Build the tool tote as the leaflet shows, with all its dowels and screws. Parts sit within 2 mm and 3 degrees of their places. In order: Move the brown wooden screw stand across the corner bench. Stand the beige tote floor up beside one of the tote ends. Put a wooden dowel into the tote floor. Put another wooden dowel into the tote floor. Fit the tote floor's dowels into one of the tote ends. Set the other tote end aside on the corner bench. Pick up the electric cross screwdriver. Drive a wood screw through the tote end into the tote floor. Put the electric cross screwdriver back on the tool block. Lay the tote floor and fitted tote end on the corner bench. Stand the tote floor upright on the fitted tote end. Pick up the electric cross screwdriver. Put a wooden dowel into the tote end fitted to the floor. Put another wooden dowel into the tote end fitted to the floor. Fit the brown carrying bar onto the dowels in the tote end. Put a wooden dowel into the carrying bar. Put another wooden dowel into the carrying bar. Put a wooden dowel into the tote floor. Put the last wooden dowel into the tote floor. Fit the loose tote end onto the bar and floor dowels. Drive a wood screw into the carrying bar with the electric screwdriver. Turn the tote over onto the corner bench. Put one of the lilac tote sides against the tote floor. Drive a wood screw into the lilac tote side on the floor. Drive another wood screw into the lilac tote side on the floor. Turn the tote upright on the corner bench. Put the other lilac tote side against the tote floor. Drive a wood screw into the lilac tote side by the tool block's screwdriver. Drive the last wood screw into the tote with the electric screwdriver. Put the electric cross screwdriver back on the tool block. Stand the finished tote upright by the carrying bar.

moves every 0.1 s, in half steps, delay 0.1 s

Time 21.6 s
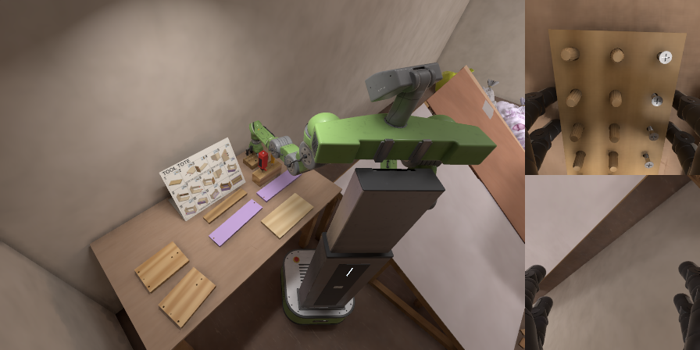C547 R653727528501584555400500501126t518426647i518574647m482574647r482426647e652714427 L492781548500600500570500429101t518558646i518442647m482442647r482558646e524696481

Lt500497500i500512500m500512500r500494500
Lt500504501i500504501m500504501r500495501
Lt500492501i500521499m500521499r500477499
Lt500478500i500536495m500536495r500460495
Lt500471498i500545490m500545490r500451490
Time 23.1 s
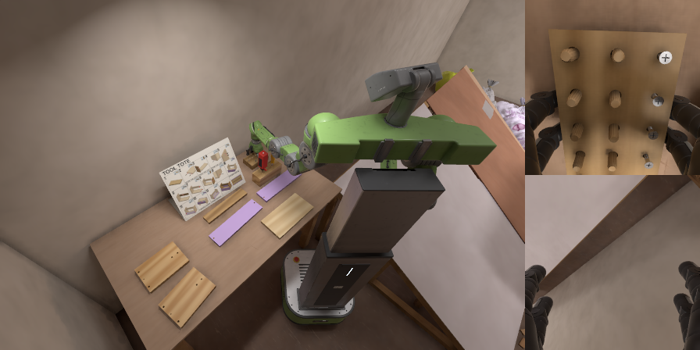C547 R653727528501584555400500501126t518426647i518574647m482574647r482426647e652714427 L492781548500600500570500429084t518551647i518452647m482452647r482551646e524696481

hold
L502486498
L502474498
L508448501502498500500
L515426506502496500500
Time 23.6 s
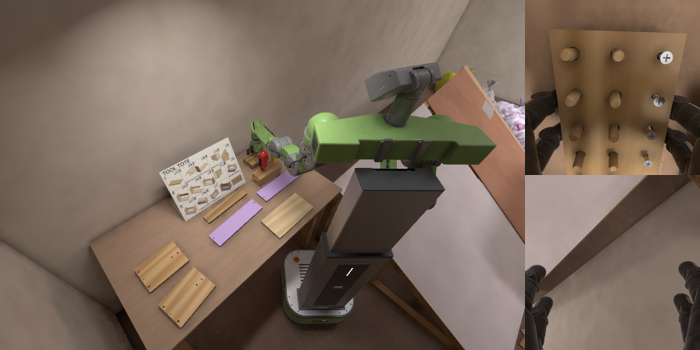C547 R653727528501584555400500501126t518426647i518574647m482574647r482426647e652714427 L492779548500600500570500429084t518551647i518452647m482452647r482551646e525695480

L529410513500492500500
L542404519498486500500
L562416523498480500500
L582434526500478500500
L598456522500478500500
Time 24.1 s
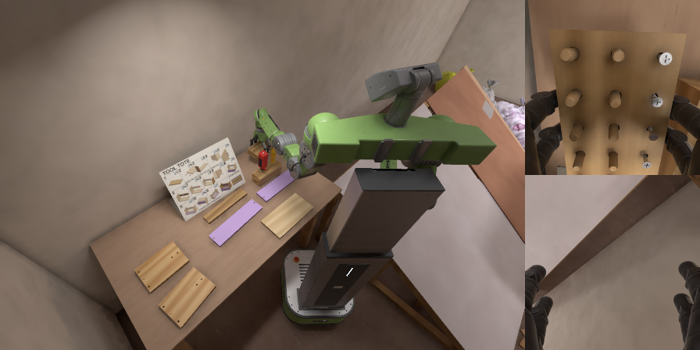C547 R653727528501583555400500501126t518426647i518574647m482574647r482426647e652714427 L501759552500600501577500436084t518551647i518452647m482452647r482551646e530689480

L609470517500480500500
L616482508498482500500
L617484502500482500500
L615488495500482498500
L612490489500484498500
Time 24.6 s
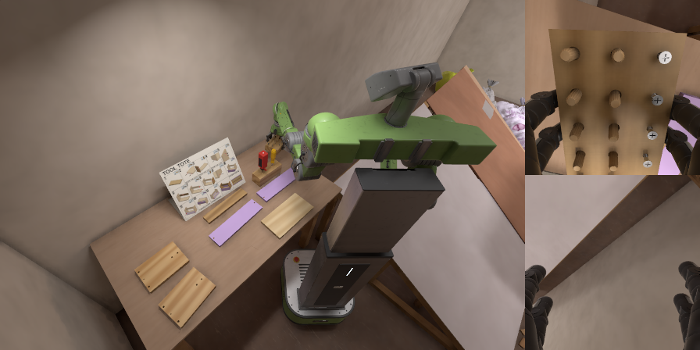C547 R653727528501584555400500501126t518426647i518574647m482574647r482426647e652714427 L528752556499600501587501451084t518551647i518452647m482452647r482551646e542685479

L611492481498484498500
L610494473498484500500
L609494466500484500500
L607496460500482498500
L604498454498480498500
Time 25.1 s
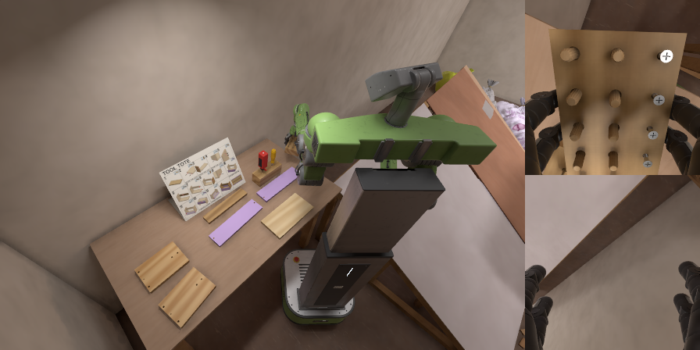C547 R653727528501584555400500501126t518426647i518574647m482574647r482426647e652714427 L557751551499600501593501464084t518552647i518452647m482452647r482551646e555685473

L597502447498480498500
L581512443498478500500
L563524441500476500500
L534542450500476498500
L511552459498480498500
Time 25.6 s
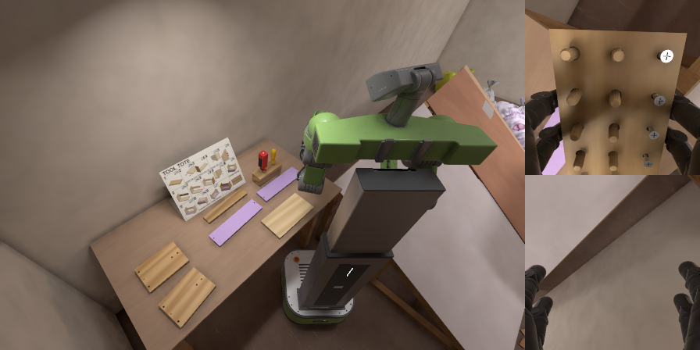C547 R653727528501584555400500501126t518426647i518574647m482574647r482426647e652714427 L578753540499600500598501481084t518552647i518452647m482452647r482551646e563686463

L493550473498486498500
L490536485500492500500
L491518493500496500500
hold
hold
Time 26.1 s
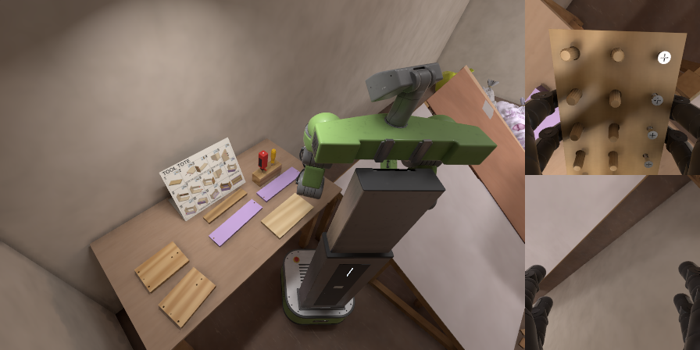C547 R653727528501584555400500501126t518426647i518574647m482574647r482426647e652714427 L580765532500600500600500495084t518552647i518452647m482452647r482551646e562690458

hold
hold
hold
L498498498
hold
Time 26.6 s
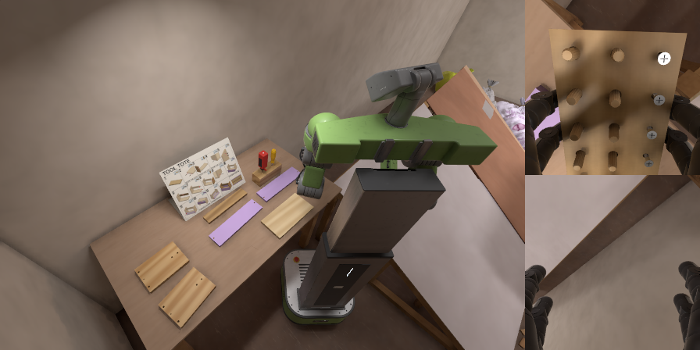C547 R653727528501584555400500501126t518426647i518574647m482574647r482426647e652714427 L580765532500600500600500495084t518552647i518452647m482452647r482551646e562690458

hold
hold
R500494498 L498490498
R500480498e500482502 L498478498e500482502
R500464498e500466502 L500462498e500464502
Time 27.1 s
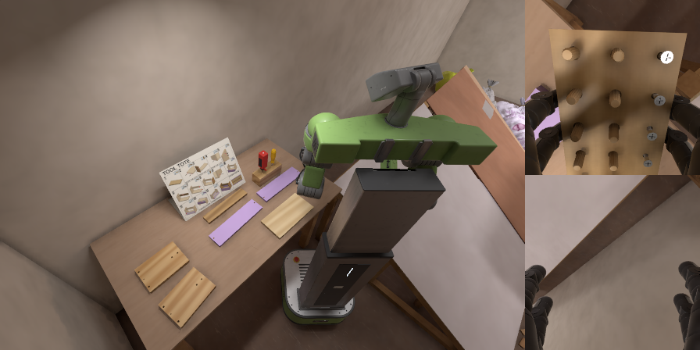C547 R653727528501584555400500501126t518426647i518574647m482574647r482426647e652714427 L580765532500600500600500495084t518552647i518452647m482452647r482551646e562690458

R498452498e500454502 L500450498e500454502
R498450496e500454504 L500448498e500454502
R500458496e500458500 L498456498e500456502
R500474498e500470500 L498472498e500470502
hold
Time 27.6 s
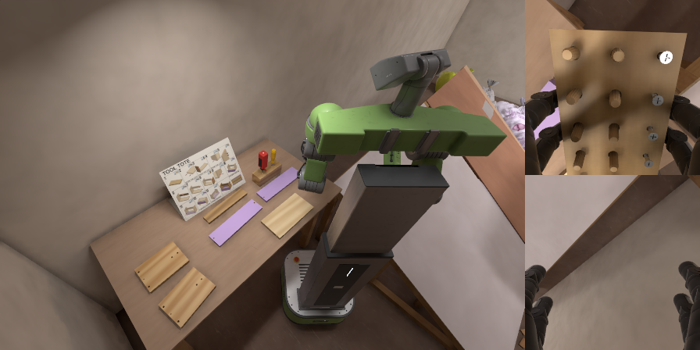C547 R653716528501583555400500501126t518426647i518574647m482574647r482426647e652703427 L580754532500600500600500495084t518552647i518452647m482452647r482551646e562680458

hold
hold
hold
hold
B498501502
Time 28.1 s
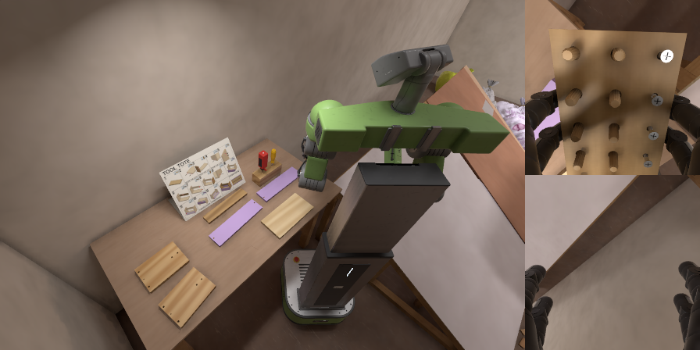C547 R653715528501584555400500501126t518426647i518574647m482574647r482426647e652702427 L580753532500600500600500495084t518552647i518452647m482452647r482551646e562678458

B493505508
B485510517
L497494494 B477515527
B468519536
B461523544
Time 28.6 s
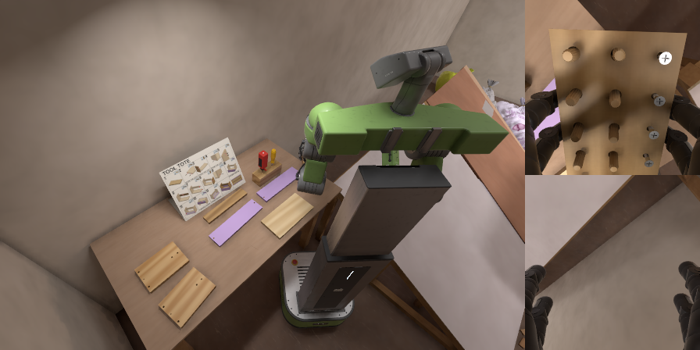C547 R645715526498584555400500497126t518426647i518574647m482574647r482426647e647702423 L572754527499600499600501499084t518552647i518452647m482452647r482551646e556678450

B454527552
B449530558
B444532563
B441534567
B438535570
